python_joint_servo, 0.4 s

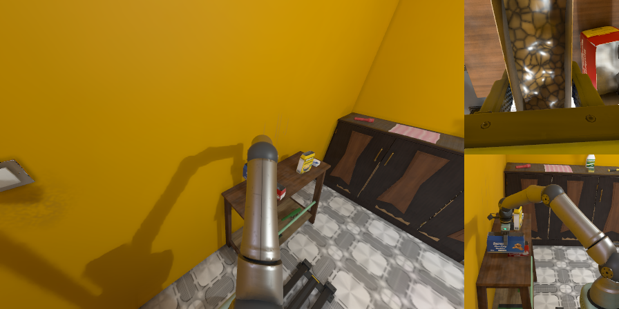R joints 43 52 -4 68 4 60 -48, 501 -466 889, 0 0 -100, 1 -100 1, 54. Torso joints 505. Base. Camera 4 98 1536, 67 -50 -55, -60 -80 0
arm.servo_j([0.750, 0.912, -0.075, 1.183, 0.069, 1.044, -0.841])
arm.gripper.move(0.054)
torso.move(0.505)
base.move(0.000, 0.000, 0.000)

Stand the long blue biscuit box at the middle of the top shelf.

arm.servo_j([0.752, 0.912, -0.075, 1.182, 0.070, 1.046, -0.842])
arm.gripper.move(0.048)
base.move(0.000, -0.094, 0.000)
